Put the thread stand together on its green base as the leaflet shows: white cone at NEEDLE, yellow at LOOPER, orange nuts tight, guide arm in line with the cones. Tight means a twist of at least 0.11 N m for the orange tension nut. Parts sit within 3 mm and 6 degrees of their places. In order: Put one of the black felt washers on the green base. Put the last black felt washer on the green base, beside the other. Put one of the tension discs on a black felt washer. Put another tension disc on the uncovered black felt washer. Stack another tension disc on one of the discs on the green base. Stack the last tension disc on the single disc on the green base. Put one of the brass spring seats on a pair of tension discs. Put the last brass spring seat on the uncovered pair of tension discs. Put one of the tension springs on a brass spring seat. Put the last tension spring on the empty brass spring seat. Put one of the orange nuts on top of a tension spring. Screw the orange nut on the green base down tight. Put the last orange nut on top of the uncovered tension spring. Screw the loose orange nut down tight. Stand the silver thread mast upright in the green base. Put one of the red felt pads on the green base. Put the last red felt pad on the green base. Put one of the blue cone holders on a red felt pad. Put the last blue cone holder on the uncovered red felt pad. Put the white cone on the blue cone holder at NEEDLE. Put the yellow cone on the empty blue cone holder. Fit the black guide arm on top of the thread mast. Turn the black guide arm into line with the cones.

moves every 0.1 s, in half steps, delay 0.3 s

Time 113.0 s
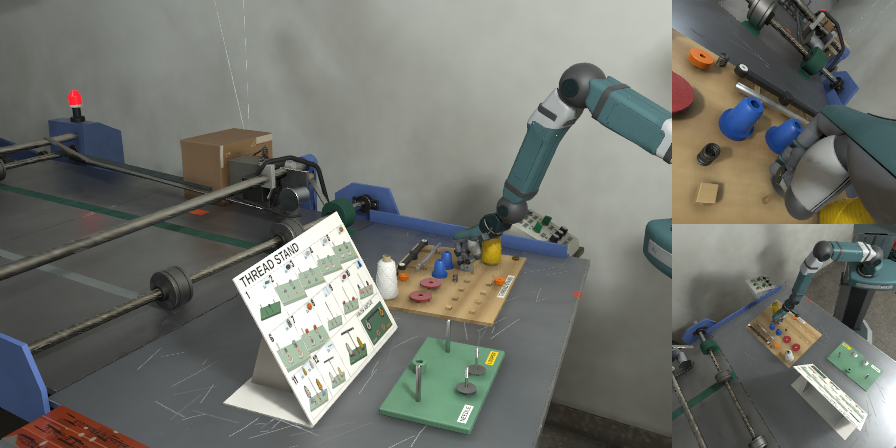C519 R582687696493599509439488578000t521544580i517546624m506544574e632561639

hold
Ri499503501
hold
R499486498
R497468497i499504501
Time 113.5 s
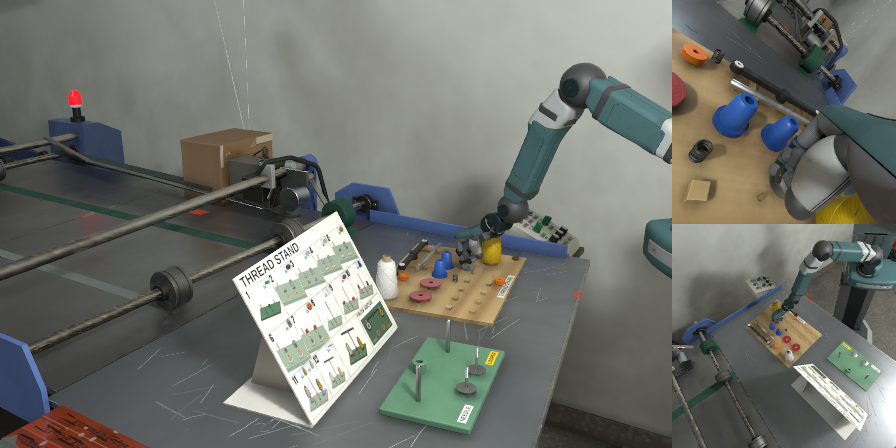C519 R583688697493599510439488579000t521544580i518545624m506544574e632561639

R503458503495500497500i499502501
R511462512490504492500i500501500
R515472519487504489500
R515482519487504491500
R509490512492504494500
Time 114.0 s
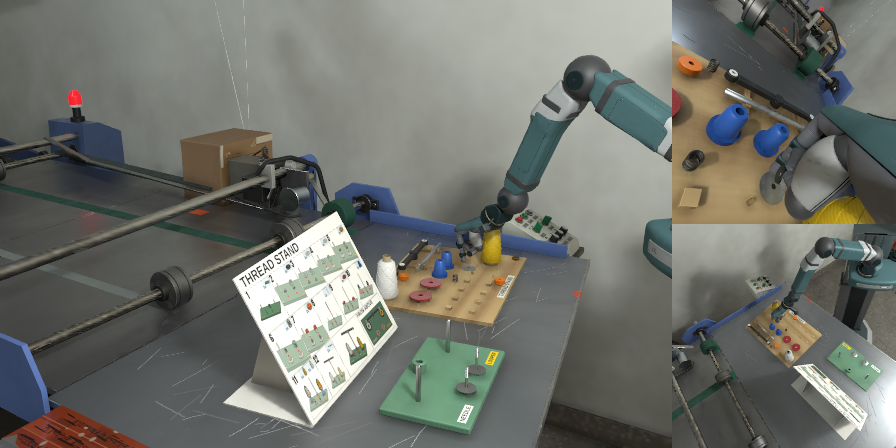C519 R584681697494600508439491579000t521544580i517548625m506544574e634556638

hold
R501498502
hold
hold
Rt500500504i499505502
